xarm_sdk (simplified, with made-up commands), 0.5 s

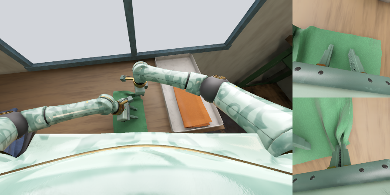R 422 52 819, 1 15 -99, 99 12 2, 3. L 302 63 797, 7 -57 -82, -99 -12 0, 40. Base. Head 0 64. Camera 110 0 1405, 44 0 -90, 0 -100 0
right.set_servo_cartesian([422.3, 52.3, 818.9, 178.6, -8.6, 96.9])
right.set_gripper_position(20)
left.set_servo_cartesian([302.3, 62.7, 797.4, 179.8, -35.0, -83.1])
left.set_gripper_position(311)
base.move(0.0, 0.0, 0.0)
head.move(-0.1, 64.1)

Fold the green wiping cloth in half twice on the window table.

right.set_servo_cartesian([397.9, 51.5, 826.0, 175.2, -10.1, 97.7])
right.set_gripper_position(0)
left.set_servo_cartesian([301.8, 62.3, 795.1, 179.6, -34.9, -83.0])
base.move(0.3, 0.0, 0.0)
